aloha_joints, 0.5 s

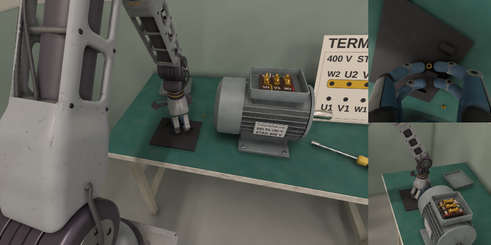R joints 2 35 118 0 27 -31, 792 -21 5, 0 0 -100, 87 48 0, 15, tips 18 -16 131, 18 16 131, -18 16 131, -18 -15 131. Torso joints 305. Base. Camera 275 -214 535, 70 23 -68, 25 -96 -7
[0.043, 0.603, 2.063, -0.002, 0.478, -0.547, 0.12, 0.018, -0.016, 0.131, 0.018, 0.016, 0.131, -0.018, 0.016, 0.131, -0.018, -0.015, 0.131, 0.305, 0.000, 0.000, 0.000]

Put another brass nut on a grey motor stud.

[0.043, 0.609, 2.062, -0.002, 0.472, -0.547, 0.09, 0.019, -0.012, 0.130, 0.018, 0.012, 0.130, -0.018, 0.012, 0.130, -0.018, -0.012, 0.130, 0.305, 0.000, 0.000, 0.000]
